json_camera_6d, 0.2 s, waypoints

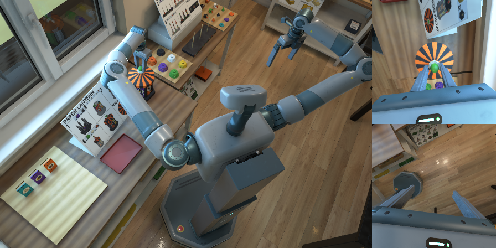R 488 -331 1411, -9 49 86, 90 -32 28, 128. L -265 -329 1601, -9 49 86, -85 -49 19, 37. Base. Camera 1490, 9 -49 -87
{"right": {"position": [0.488, -0.331, 1.411], "rotation": [-0.416, -0.809, 0.416, 0.905, -0.320, 0.281], "gripper": 0.128}, "left": {"position": [-0.265, -0.329, 1.601], "rotation": [-0.520, 0.717, -0.465, -0.849, -0.493, 0.190], "gripper": 0.037}, "base": [0.000, 0.000, 0.000]}

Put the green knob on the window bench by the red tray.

{"right": {"position": [0.488, -0.331, 1.411], "rotation": [-0.416, -0.809, 0.416, 0.905, -0.321, 0.280], "gripper": 0.128}, "left": {"position": [-0.265, -0.329, 1.601], "rotation": [-0.745, 0.540, -0.390, -0.660, -0.681, 0.317], "gripper": 0.037}, "base": [0.000, 0.000, 0.000]}
